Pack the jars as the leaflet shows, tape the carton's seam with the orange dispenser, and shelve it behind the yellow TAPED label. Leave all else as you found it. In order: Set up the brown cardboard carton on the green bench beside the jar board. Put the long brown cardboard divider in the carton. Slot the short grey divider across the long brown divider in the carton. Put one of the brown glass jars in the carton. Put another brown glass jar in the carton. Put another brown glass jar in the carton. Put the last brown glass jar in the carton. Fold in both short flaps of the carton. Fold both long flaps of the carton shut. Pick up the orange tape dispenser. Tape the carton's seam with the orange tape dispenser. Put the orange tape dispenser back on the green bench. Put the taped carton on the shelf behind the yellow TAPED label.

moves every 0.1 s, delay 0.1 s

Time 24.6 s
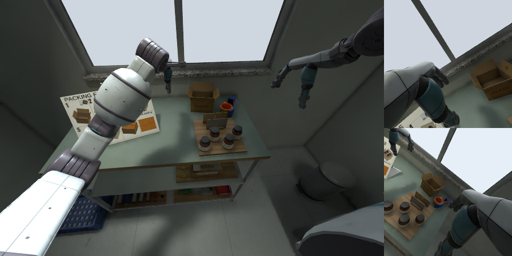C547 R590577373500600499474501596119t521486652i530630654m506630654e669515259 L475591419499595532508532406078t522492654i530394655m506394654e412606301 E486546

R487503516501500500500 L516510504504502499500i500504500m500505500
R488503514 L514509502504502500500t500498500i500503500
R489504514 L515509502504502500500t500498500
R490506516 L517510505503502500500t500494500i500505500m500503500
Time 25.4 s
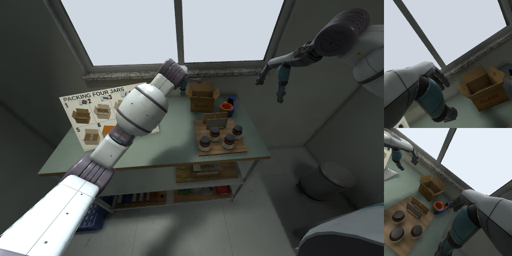C547 R580580387499600500474500596119t521486652i530630654m506630654e663561284 L489600423501591541502541409061t522484653i530402655m506402654e420611300 E486546

R481504521 L522512506505502500500t500499500i500502500m500501500
R477510531 L531523509506503500500t500498500i500504500m500505500
R471512542 L541528514508505501500t500499500i500504500m500506500e522512499
R467512548 L548530516509505501500t500494500m500508500e526511499
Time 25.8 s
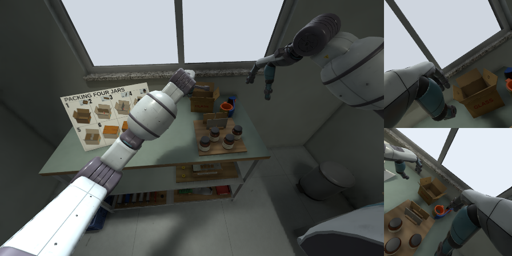C546 R571584399499600500474500596119t521486652i530630654m506630654e650577302 L501607428502588547499547412053t521479653i530406655m506405654e428615301 E486546

R468510545 L545528514509505500500t500496500i500505500m500505500e528511498
R479504528 L530516507507503500500t500496500i500504500m500504500e519508498
Lt500496500i500504500m500503500e506503498
L501497498
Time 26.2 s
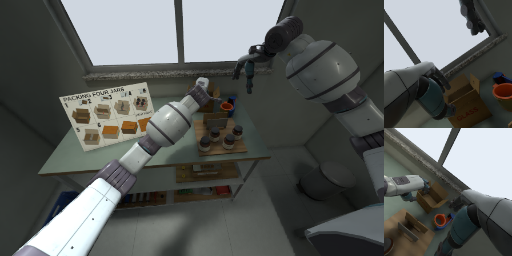C547 R560587413500600499474501596119t521486652i530630654m506630654e638583312 L516616432503583556494556417041t522474653i529412654m506412654e436618299 E486546

Lm500501500
Lt500490498i500507499m500503499
Lt499500500i501500500m499500500
R500501503 L499501502t500493499i500504500m500502500
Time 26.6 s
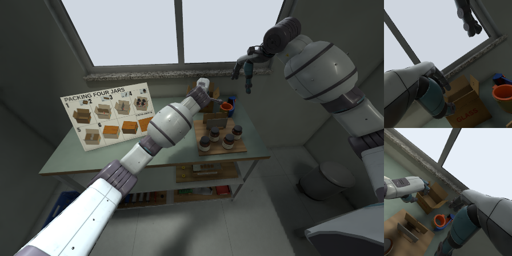C547 R561587413500600500474500596119t521486652i530630654m506630654e639583313 L516616433504583556494556418031t522467653i529417654m506415654e436618300 E486546

R500501502 L499501502t500503501i500496501m500499501
hold
R501500500 Li500497500
hold
